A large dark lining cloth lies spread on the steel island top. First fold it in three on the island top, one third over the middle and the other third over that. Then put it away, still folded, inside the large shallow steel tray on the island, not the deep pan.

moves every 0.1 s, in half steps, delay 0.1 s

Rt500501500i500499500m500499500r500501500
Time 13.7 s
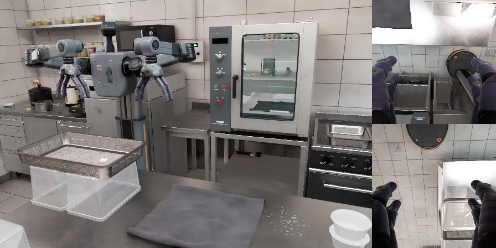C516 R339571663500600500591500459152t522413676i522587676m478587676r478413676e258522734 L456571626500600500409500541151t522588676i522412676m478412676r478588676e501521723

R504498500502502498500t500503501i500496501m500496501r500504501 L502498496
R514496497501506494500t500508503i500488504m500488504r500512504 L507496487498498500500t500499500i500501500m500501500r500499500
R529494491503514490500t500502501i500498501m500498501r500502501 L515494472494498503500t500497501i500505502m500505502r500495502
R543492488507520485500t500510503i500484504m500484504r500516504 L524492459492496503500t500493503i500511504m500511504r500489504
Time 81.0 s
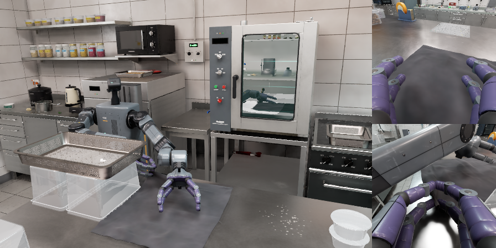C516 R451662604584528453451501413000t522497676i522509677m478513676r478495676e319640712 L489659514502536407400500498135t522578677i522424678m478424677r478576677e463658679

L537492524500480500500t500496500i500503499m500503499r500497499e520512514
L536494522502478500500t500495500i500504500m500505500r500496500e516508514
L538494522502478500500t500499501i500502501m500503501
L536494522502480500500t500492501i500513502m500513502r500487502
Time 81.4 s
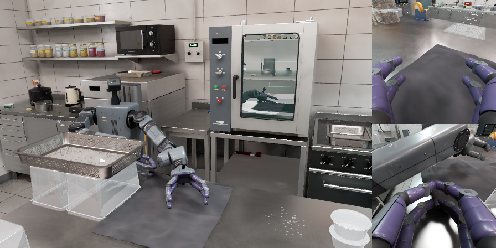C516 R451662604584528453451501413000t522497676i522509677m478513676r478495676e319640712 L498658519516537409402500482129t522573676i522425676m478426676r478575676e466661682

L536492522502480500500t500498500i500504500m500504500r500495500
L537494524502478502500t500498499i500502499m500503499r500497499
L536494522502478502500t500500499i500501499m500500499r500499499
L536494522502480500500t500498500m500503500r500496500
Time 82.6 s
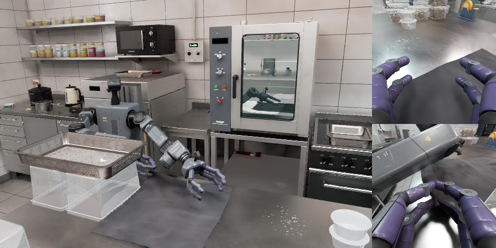C516 R451662604584528453451501413000t522497676i522509677m478513676r478495676e319640712 L522656537555541427420500440102t522561676i522440676m478442676r478558676e470664686

L522504542500480500500t500496500i500505500m500504500r500496500
L524504542500480500500t500492500i500505500m500505500r500495500
L524506542502480500500t500499500i500505500m500504500r500496500
L524506542502478500500t500497500i500505500m500505500r500495500
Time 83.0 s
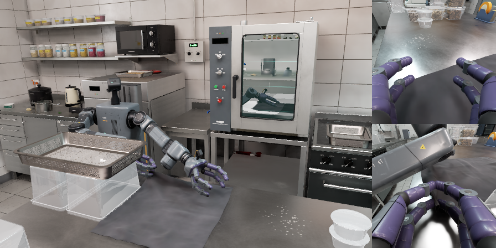C516 R451661604584528453451501413000t522497676i522509677m478513676r478495676e319640712 L529656547565540436430500429089t522554676i522446676m478447676r478553676e473666689

L524504542500478500500t500496500i500505500m500504500r500496500
L524504542500480500500i500505500m500505500r500495500
L527504543500480500500t500495500i500505500m500504500r500496500e511500511
L525504544500478500500t500495500i500505500m500505500r500495500e509498509
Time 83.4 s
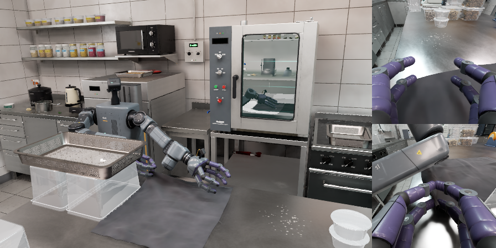C516 R451662604584528453451501413000t522497676i522509677m478513676r478495676e319640712 L534658556574540447442500419078t522549676i522452676m478452676r478548676e475668692

L527504543502478500500t500495500i500505500m500505500r500496500
L524506542502480500500t500495500i500505500m500505500r500495500
L524504540500480500500t500495500i500504500m500504500r500496500
L520504534500482500500t500494499i500509499m500509499r500491499
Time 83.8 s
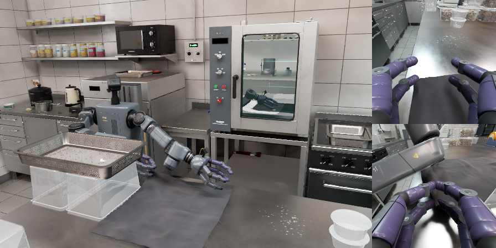C516 R451662604584528453451501413000t522497676i522509677m478513676r478495676e319640712 L541659566582540459455500411067t522543676i522457676m478458676r478543676e476668694

L515502525500488500500t500498500i500502500m500502500r500498500
L508502515500492500500t500493499i500510498m500510498r500490498
L503500508t500500501i500498500m500498500r500502500
hold
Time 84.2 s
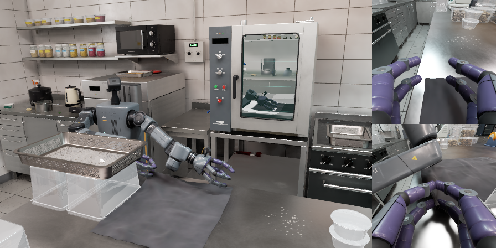C516 R451662604584528453451501413000t522497676i522509677m478513676r478495676e319640712 L544660572585540466463500407055t522538676i522464675m478464675r478536675e477669694

Lm500495501
Lt500501500
hold
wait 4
L500502502
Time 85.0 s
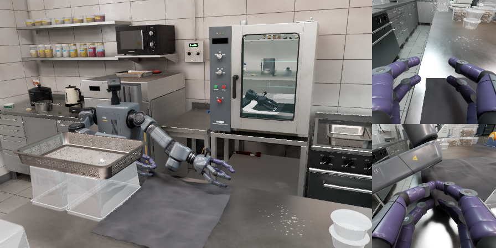C516 R451662604584528453451501413000t522497676i522509677m478513676r478495676e319640712 L544660572585540467464500407058t522538676i522461676m478462676r478539675e477669694

L500508500
L500518500
L500524500
L502526500e505504506
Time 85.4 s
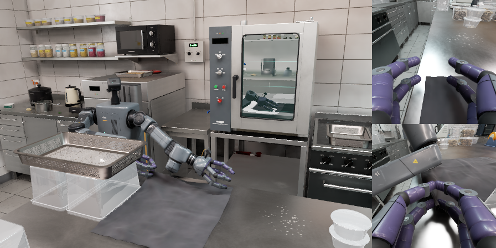C516 R451662604584528453451501413000t522497676i522509677m478513676r478495676e319640712 L544663572585540467464500407058t522538676i522461676m478462676r478539675e476669695

L502524500
L500518502
L498512500
L498504500
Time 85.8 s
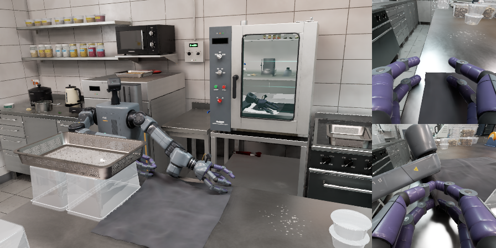C516 R451662604584528453451501413000t522497676i522509677m478513676r478495676e319640712 L545668572585540467464500407058t522538676i522461676m478462676r478539675e477671696

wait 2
Lr500500501
L500502500t500494499i500504500m500505500r500496500
hold
Lt500495500i500504500r500495500
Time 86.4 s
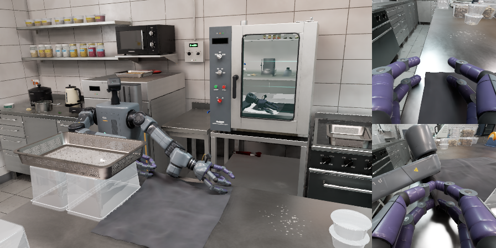C516 R451661604584528453451501413000t522497676i522509677m478513676r478495676e319640712 L545668572585540467464500407053t522535676i522463676m478463676r478537676e477671696

Lt500496500i500504500m500505500r500495500
Lt500496500i500504500m500505500r500495500
Lt500496500i500504500m500505500r500495500
Lt500496500i500504500m500505500r500495500
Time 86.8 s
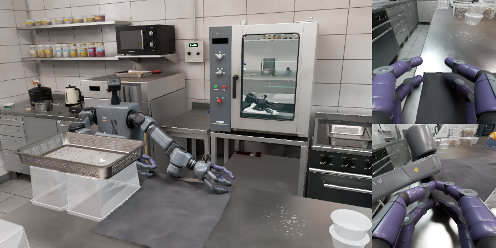C516 R451661604584528453451501413000t522497676i522509677m478513676r478495676e319640712 L545668572585540467464500407043t522530676i522468676m478467676r478532676e477671696

Lt500496500i500504500m500505500r500495500
Lt500496500i500504500m500505500r500495500
Lt500496500i500504500m500505500r500495500
Lt500496500i500504500m500505500r500495500
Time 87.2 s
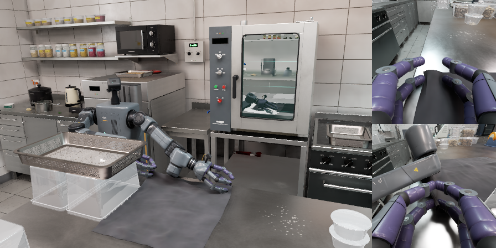C516 R451661604584528453451501413000t522497676i522509677m478513676r478495676e319640712 L545668572585540467464500407033t522525676i522472676m478472676r478528676e477671696

Lt500496500i500504500m500505500r500495500
Lt500496501i500504501m500506500r500495500
Lt500496501i500504501m500506500r500495500
Lt500495500i500505500m500506500r500494500
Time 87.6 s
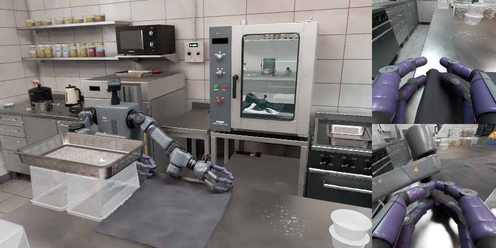C516 R451661604584528453451501413000t522497676i522509677m478513676r478495676e319640712 L545668572585540467464500407023t522520676i522477676m478477676r478523676e477671696

Lt500494500i500506500m500506500r500494500
Lt500494500i500506500m500506500r500494500
Lt500495500i500505500m500506500r500494500
Lt500494500i500506500m500507500r500494500
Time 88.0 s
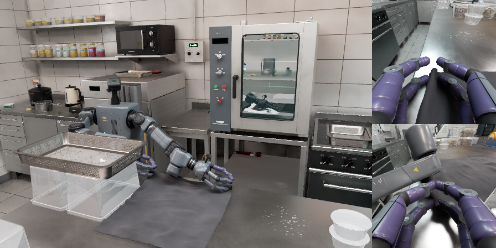C516 R451661604584528453451501413000t522497676i522509677m478513676r478495676e319640712 L545668572585540467464500407010t522512676i522483676m478483677r478517677e477671696

Lt500494499i500506499m500507499r500493499
Lt500494500i500506500m500507499r500493499
Lt500495500i500505500m500507499r500493499
Lt500495500i500505500m500506500r500494500
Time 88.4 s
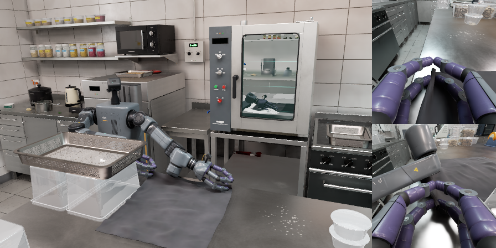C516 R451661604584528453451501413000t522497676i522509677m478513676r478495676e319640712 L545668572585540467464500407000t522506676i522489676m478490676r478511676e477671696

Li500507499m500506499r500494499
Li500508499m500507499r500498499
Li500509499m500503499
Lt500491496i500512495m500511495r500488495
Lt500481490i500525486m500524487r500473487
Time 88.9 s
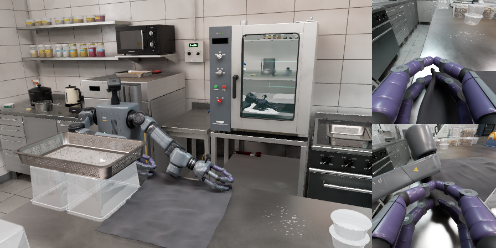C516 R451661604584528453451501413000t522497676i522509677m478513676r478495676e319640712 L545668572585540467464500407000t522506678i522491679m478492677r478512677e477671696

Lt500472483i500538475m500537477r500460477
Lt500469480i500543470m500542471r500455471
Lr500456472
Lt500470481i500542471
Lm500542472
L500500500
R502500502 L500494502
R505500508500498500500 L503486506
R508498515 L503476510
R511498525500498502500 L508472519
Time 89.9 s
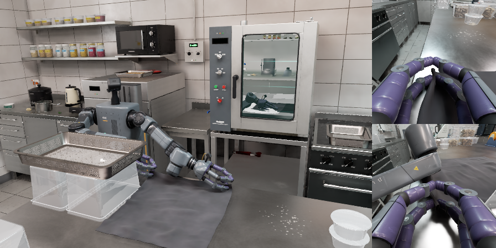C516 R452662605584528454452501412000t522497676i522509677m478513676r478495676e319640712 L545667572585540467464500407000t522504676i522492677m478492677r478510677e477671696

R516498537500496502500 L513478533
R523498550500496502500e486466497 L521488544502500502500
R530498561500496502500 L525494552
R531498567500496502500e484514500 L528494557500500502500e523518546
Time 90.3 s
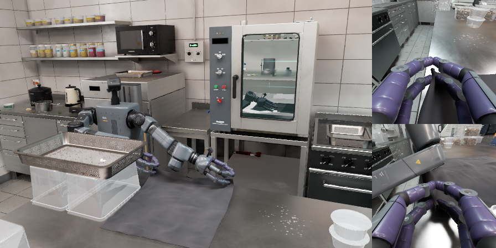C516 R455661612585529456454500411000t522497676i522509677m478513676r478495676e317635712 L548662579585541467464500407000t522504676i522492677m478492677r478510677e481672701

R531498567502496502500 L526496560e519520546
R529498565502496502500 L526496558e512522541
R531498565500496502500 L528498557502500502500
R531500565502496502500 L530498559
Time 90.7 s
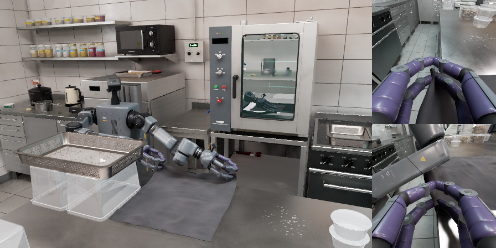C516 R462661626585532458456500410000t522497676i522509677m478513676r478495676e314639712 L553661591584542466463499407000t522504676i522492677m478492677r478510677e485677711

R531500565502494502500 L528498559
R531498563e504506502 L526496556e501522532
R530498561500496502500 L526496554e501520532
R523498550 L521498544502500502500e500516524
